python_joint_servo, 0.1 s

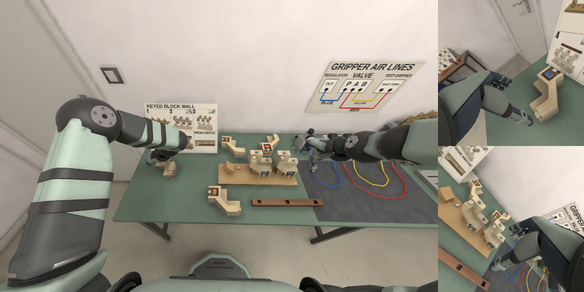R joints 171 13 -16 131 -3 -1 -20, 447 -301 314, 0 0 -100, 100 -1 0, 77, tips 12 -7 104, 18 81 107, 3 85 105, -10 85 102. L joints 120 8 27 97 66 -3 83, 534 285 169, 29 1 -96, 2 -100 0, 80, tips 12 7 104, 18 -85 105, 3 -85 105, -11 -86 102. Torso joints 795. Base. Camera 133 1 727, 66 2 -75, 2 -100 0
right.servo_j([2.979, 0.227, -0.280, 2.278, -0.044, -0.022, -0.343])
right.gripper.move(0.077)
right.move_thumb(0.012, -0.007, 0.104)
right.move_index(0.018, 0.081, 0.107)
right.move_middle(0.003, 0.085, 0.105)
right.move_ring(-0.010, 0.085, 0.102)
left.servo_j([2.099, 0.146, 0.470, 1.697, 1.146, -0.054, 1.445])
left.gripper.move(0.080)
left.move_thumb(0.012, 0.007, 0.104)
left.move_index(0.018, -0.085, 0.105)
left.move_middle(0.003, -0.085, 0.105)
left.move_ring(-0.011, -0.086, 0.102)
torso.move(0.795)
base.move(0.000, 0.000, 0.000)

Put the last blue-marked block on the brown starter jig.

right.move_thumb(0.012, -0.007, 0.105)
right.move_index(0.018, 0.085, 0.105)
right.move_middle(0.004, 0.085, 0.106)
right.move_ring(-0.010, 0.086, 0.102)
left.servo_j([2.008, 0.122, 0.450, 1.613, 1.114, -0.030, 1.443])
left.move_index(0.018, -0.085, 0.106)
left.move_ring(-0.011, -0.087, 0.102)
